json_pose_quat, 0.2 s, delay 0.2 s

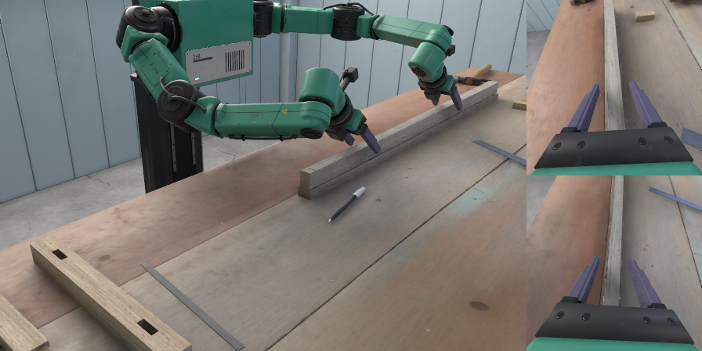R 547 32 58, 0 74 -67, 100 0 -1, 56. L 546 466 57, 0 78 -63, 100 0 0, 56. Camera 1061 -844 439, -62 67 -42, 73 68 1
{"right": {"position": [0.547, 0.032, 0.058], "rotation": [0.289, -0.648, -0.643, -0.287], "gripper": 0.056}, "left": {"position": [0.546, 0.466, 0.057], "rotation": [0.306, -0.637, -0.639, -0.304], "gripper": 0.056}}

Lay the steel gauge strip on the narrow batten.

{"right": {"position": [0.548, 0.014, 0.106], "rotation": [0.284, -0.660, -0.632, -0.292]}, "left": {"position": [0.546, 0.458, 0.087], "rotation": [0.305, -0.637, -0.639, -0.304]}}
